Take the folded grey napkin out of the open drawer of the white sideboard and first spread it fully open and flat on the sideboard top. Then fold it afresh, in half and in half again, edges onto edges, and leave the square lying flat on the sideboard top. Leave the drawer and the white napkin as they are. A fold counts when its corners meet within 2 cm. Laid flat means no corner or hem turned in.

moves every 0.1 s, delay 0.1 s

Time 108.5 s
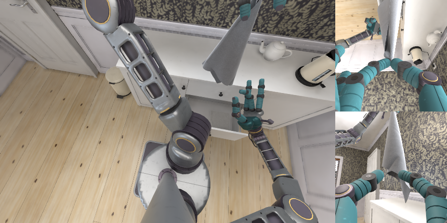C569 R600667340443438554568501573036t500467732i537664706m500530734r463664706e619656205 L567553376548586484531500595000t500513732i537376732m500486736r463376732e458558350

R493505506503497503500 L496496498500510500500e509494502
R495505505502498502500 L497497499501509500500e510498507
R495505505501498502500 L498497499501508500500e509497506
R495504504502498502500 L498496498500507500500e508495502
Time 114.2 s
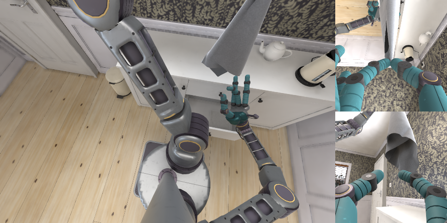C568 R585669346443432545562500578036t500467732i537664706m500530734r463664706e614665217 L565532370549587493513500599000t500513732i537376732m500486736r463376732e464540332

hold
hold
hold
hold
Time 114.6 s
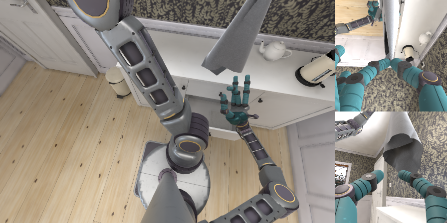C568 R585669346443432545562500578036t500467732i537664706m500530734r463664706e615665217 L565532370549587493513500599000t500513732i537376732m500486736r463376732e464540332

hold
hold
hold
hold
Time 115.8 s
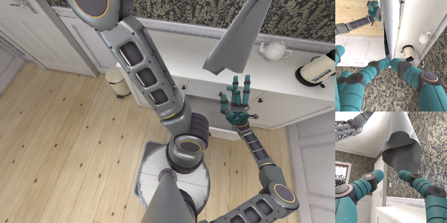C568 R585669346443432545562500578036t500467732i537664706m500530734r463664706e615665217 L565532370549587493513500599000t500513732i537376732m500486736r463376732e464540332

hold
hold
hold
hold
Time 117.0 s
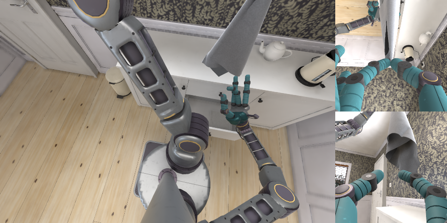C568 R585669346443432545562500578036t500467732i537664706m500530734r463664706e615665217 L565532370549587493513500599000t500513732i537376732m500486736r463376732e464540332

hold
hold
hold
hold
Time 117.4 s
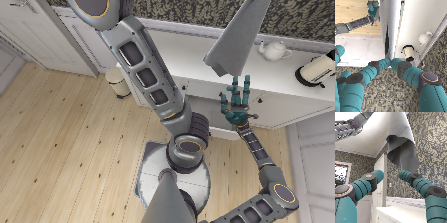C568 R585669346443432545562500578036t500467732i537664706m500530734r463664706e615665217 L565532370549587493513500599000t500513732i537376732m500486736r463376732e464540332

hold
hold
hold
hold
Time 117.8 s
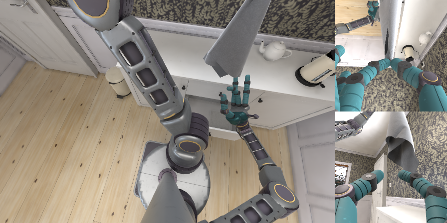C568 R585669346443432545562500578036t500467732i537664706m500530734r463664706e615665217 L565532370549587493513500599000t500513732i537376732m500486736r463376732e464540332

hold
hold
hold
hold
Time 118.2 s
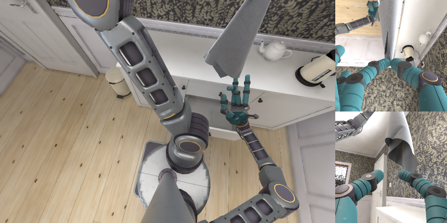C568 R585669346443432545562500578036t500467732i537664706m500530734r463664706e615665217 L565532370549587493513500599000t500513732i537376732m500486736r463376732e464540332

hold
hold
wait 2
R499497498501502499500t500497500m500503500 L498498499500499499500
R499496498502504497500 L499498499500497499500
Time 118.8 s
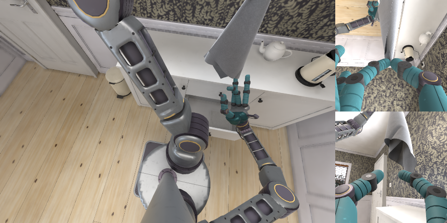C568 R585669346443432545562500578036t500467732i537664706m500530734r463664706e615665217 L565532370549587493513500599000t500513732i537376732m500486736r463376732e464540332

R499494498503507494500m500503500 L499499499500496500500
R500493498503509492500 L500499500500495500500
R501491497504511490500 L502499500500493500500
R500491496505513489500 L502499500500492500500
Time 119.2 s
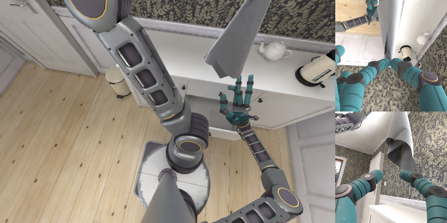C568 R585667346443434548569492572041t500464732i537664706m500534735r463664706e616663213 L566532370550587496508500600000t500513732i537376732m500486736r463376732e463540330

R500491496506513488500 L502499500501492500500
R500491496505513488500e507486483 L501498501501492500500
R500490497505513489500 L502499501500492499500
R500490497505513489500 L502499500500492499500
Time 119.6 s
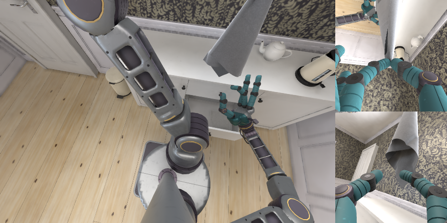C568 R585664345442439554579474555042t500464732i537664706m500534735r463664706e619658205 L567532371550587502495500600000t500513732i537376732m500486736r463376732e462538326

R500490496506513488500 L502499500500492500500
R500490496506514488500 L502498500500492500500e499494488
R500491496505514488500 L502499501501492500500
R500490496505513488500 L502499501501491499500
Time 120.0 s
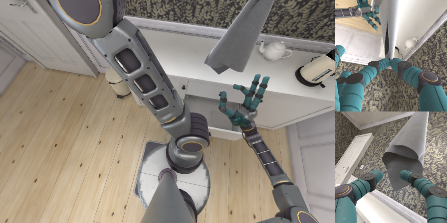C568 R586661344445443561583456534042t500464732i537664706m500534735r463664706e621656195 L569532372549587508483500599000t500513732i537376732m500486736r463376732e462536322

R500490496505513488500 L502499500500491499500
R500490496505513489500 L502499500500492499500
R500490496506513489500 L502499501500492500500
R500491496506513489500 L502499501500492500500
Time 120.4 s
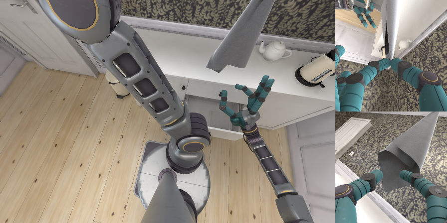C568 R586657344448447567579440513042t500464732i537664706m500534735r463664706e622655186 L571533373548587515470500595000t500513732i537376732m500486736r463376732e462535317

R499491497505513489500 L503499500500492500500
R499491497505514489500 L502499500501492500500
R499491496506514489500 L502499500501492500500
R499490496506514489500 L502499501500492499500
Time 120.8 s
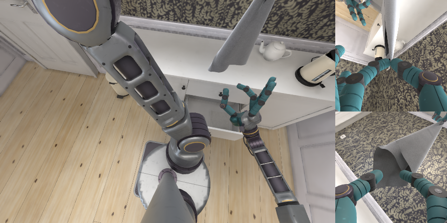C568 R587654343454449572568427491042t500464732i537664706m500534735r463664706e621658177 L572533374545587521458500591000t500513732i537376732m500486736r463376732e463533313

R500491497505514489500 L503499501500492499500
R499491497505513489500 L503499501500492500500
R499491496506513490500e493517486 L503499500501492500500
R500490496506513490500e492519487 L503499500501492500500
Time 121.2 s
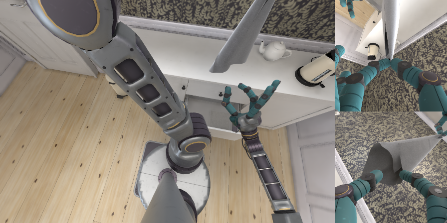C568 R587651342460450577550418472042t500464732i537664706m500534735r463664706e618664169 L574534375543587526447501585000t500513732i537376732m500486736r463376732e465530309

R499492496505512490500 L501499500500493500500
R499492497505511491500 L501498500500494499500
R499493498504510493500 L501499501500495499500
R498494498504508494500 L500499500500495500500
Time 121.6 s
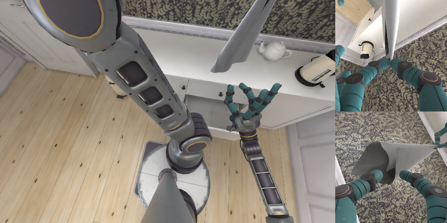C568 R588648342467449579530415457042t500464732i537664706m500534735r463664706e615673163 L576534376539587531438500578000t500513732i537376732m500486736r463376732e467528306

R499495497503506496500 L500498500500496500500
R499496498502504497500 L501498499501498500500
R499497498501503498500 L500498499501499500500
R499498499501502499500 L499499499500499500500
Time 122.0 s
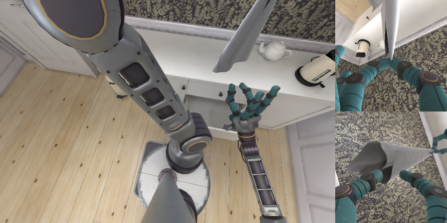C568 R588646341471448580519415451042t500464732i537664706m500534735r463664706e612679161 L577534377537587533434500575000t500513732i537376732m500486736r463376732e468527305

hold
L498498499
hold
hold
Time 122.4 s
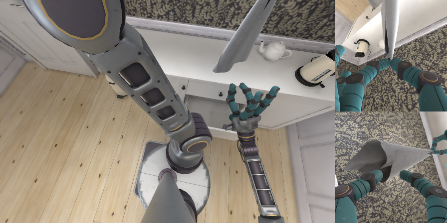C568 R588646341472447580517415450042t500464732i537664706m500534735r463664706e611681161 L577534377537587533433500574000t500513732i537376732m500486736r463376732e469527304

hold
hold
hold
hold
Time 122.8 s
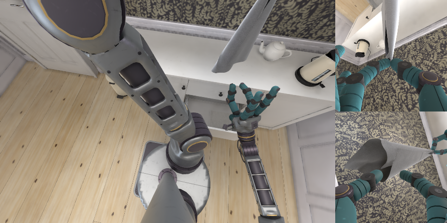C568 R588646341472447580518415450042t500464732i537664706m500534735r463664706e611681161 L577534377537587533433500574000t500513732i537376732m500486736r463376732e469527304

hold
hold
hold
hold
hold
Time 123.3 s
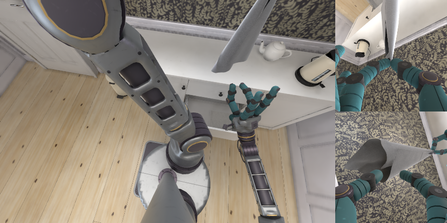C568 R588646341472447580518415450042t500464732i537664706m500534735r463664706e611681161 L577534377537587533433500574000t500513732i537376732m500486736r463376732e469527304

hold
hold
hold
hold
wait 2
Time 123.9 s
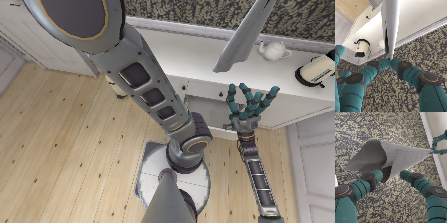C568 R588646341472447580518415450042t500464732i537664706m500534735r463664706e611681161 L577534377537587533433500574000t500513732i537376732m500486736r463376732e469527304

hold
hold
hold
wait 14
R500496505
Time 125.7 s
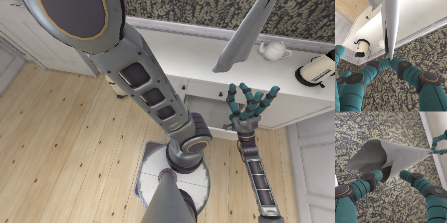C568 R588646341472447580518415450042t500464732i537664706m500534735r463664706e611681161 L577534377537587533433500574000t500513732i537376732m500486736r463376732e469527304

R501495512
R503493520
R504492524 L498499499
R505491527e506496528
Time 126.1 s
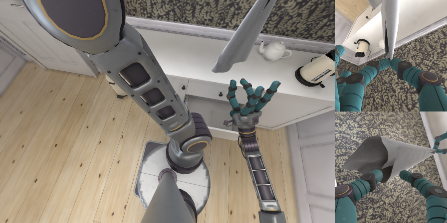C568 R589644348472447580518415450042t500464732i537664706m500534735r463664706e612681166 L577534377537587533433500574000t500513732i537376732m500486736r463376732e469527304

R504491527
R504490527
R504488526
R504485524
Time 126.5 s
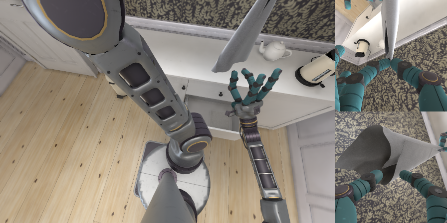C568 R592641360471447579518415450042t500464732i537664706m500534735r463664706e615678178 L577534377537587534433500574000t500513732i537376732m500486736r463376732e468527304

R503480520
R500475514
R499471508
R499469502e504489503
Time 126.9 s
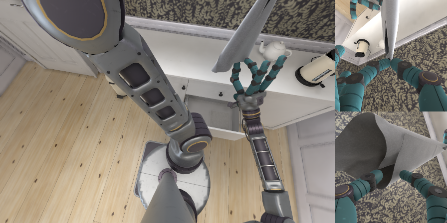C568 R593632368471447580518415450042t500464732i537664706m500534735r463664706e616674187 L577534377537587534433500574000t500513732i537376732m500486736r463376732e468527304

R499469499
R499473498
R498479498
R499485498
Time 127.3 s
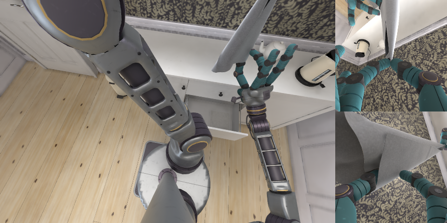C568 R593621368472447580518415451042t500464732i537664706m500534735r463664706e618669188 L577534377537587533433500574000t500513732i537376732m500486736r463376732e469527304

R499489498
hold
R498497499
hold
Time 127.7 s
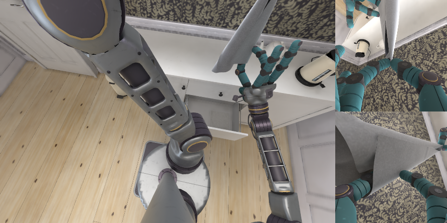C568 R593617368472447580518415450042t500464732i537664706m500534735r463664706e618668187 L577534377537587533433500574000t500513732i537376732m500486736r463376732e469527304

hold
hold
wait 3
R497496496
R495495493
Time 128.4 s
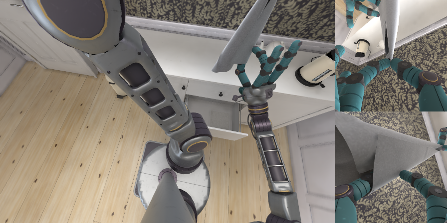C568 R593617368472447580518415450042t500464732i537664706m500534735r463664706e618669188 L577534377537587533433500574000t500513732i537376732m500486736r463376732e469527304

R493493491
R492492489
R491491488
R492492488
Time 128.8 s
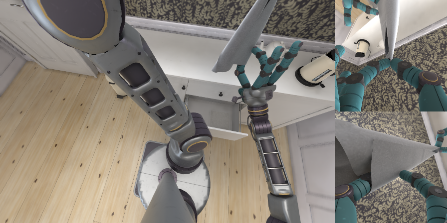C568 R591615365472447580518415450042t500464732i537664706m500534735r463664706e618670184 L577534377537587533433500574000t500513732i537376732m500486736r463376732e469527304

R490492488
R490493488
R490494488
R489493488
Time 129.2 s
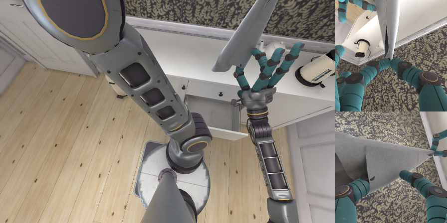C568 R588613360473447581518415450042t500464732i537664706m500534735r463664706e617672180 L577534377537587533433500574000t500513732i537376732m500486736r463376732e469527304

R489493489
R488494489
R490495491e500498495
R492495492e501497496
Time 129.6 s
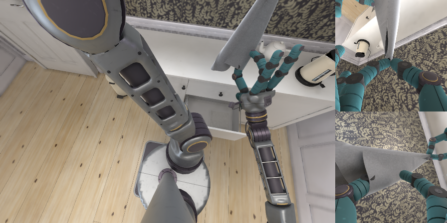C568 R583611356473447581518415450042t500464732i537664706m500534735r463664706e616675177 L577534377537587533433500574000t500513732i537376732m500486736r463376732e469527304

R494496494e501497498
R495497496e500499499
Re500499502
hold
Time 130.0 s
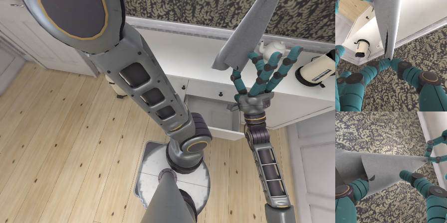C568 R581610353473447580518415450042t500464732i537664706m500534735r463664706e615675175 L577534377537587533433500574000t500513732i537376732m500486736r463376732e469527304

hold
hold
hold
hold
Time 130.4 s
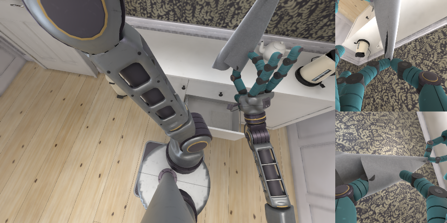C568 R581610353472447580518415450042t500464732i537664706m500534735r463664706e616675175 L577534377537587533433500574000t500513732i537376732m500486736r463376732e469527304

hold
hold
hold
hold
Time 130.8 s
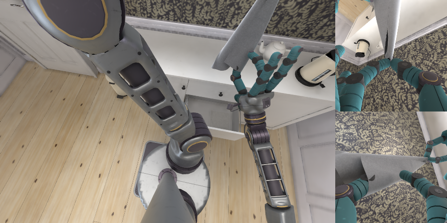C568 R581610353472447580518415450042t500464732i537664706m500534735r463664706e616675175 L577534377537587533433500574000t500513732i537376732m500486736r463376732e469527304

hold
hold
hold
hold
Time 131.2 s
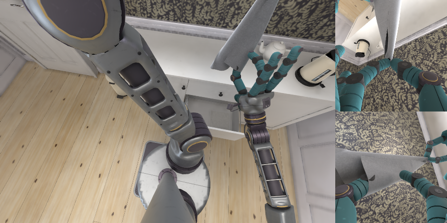C568 R581610353472447580518415450042t500464732i537664706m500534735r463664706e616675175 L577534377537587533433500574000t500513732i537376732m500486736r463376732e469527304

hold
hold
hold
hold
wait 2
